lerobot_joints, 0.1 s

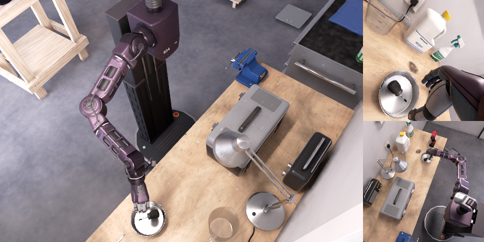R joints 22 77 -32 79 49 -52 35, 450 -574 1035, -10 -16 -98, 87 -50 -1, 58, tips 13 4 104, 18 75 105, 3 74 105, -11 75 102, -23 76 91. Torso joints 831. Camera 819 -704 2183, -36 38 -85, 77 64 -4
{"j1.pos": 21.9, "j2.pos": 76.6, "j3.pos": -31.6, "j4.pos": 78.6, "j5.pos": 49.1, "j6.pos": -51.8, "j7.pos": 35.3, "grip.pos": 72, "thumb_x.pos": 12.8, "thumb_y.pos": 3.8, "thumb_z.pos": 104.3, "index_x.pos": 17.6, "index_y.pos": 74.6, "index_z.pos": 105.3, "middle_x.pos": 3.1, "middle_y.pos": 74.4, "middle_z.pos": 105.2, "ring_x.pos": -10.9, "ring_y.pos": 75.0, "ring_z.pos": 102.4, "little_x.pos": -23.0, "little_y.pos": 76.4, "little_z.pos": 91.2, "t1.pos": 830.7}

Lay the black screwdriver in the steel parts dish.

{"j1.pos": 21.5, "j2.pos": 76.8, "j3.pos": -31.6, "j4.pos": 78.5, "j5.pos": 49.3, "j6.pos": -51.4, "j7.pos": 35.3, "grip.pos": 72, "thumb_x.pos": 12.8, "thumb_y.pos": 3.9, "thumb_z.pos": 105.0, "index_x.pos": 17.2, "index_y.pos": 75.4, "index_z.pos": 105.2, "middle_x.pos": 3.2, "middle_y.pos": 75.3, "middle_z.pos": 105.2, "ring_x.pos": -10.9, "ring_y.pos": 75.1, "ring_z.pos": 102.4, "little_x.pos": -23.0, "little_y.pos": 76.8, "little_z.pos": 91.1, "t1.pos": 830.7}
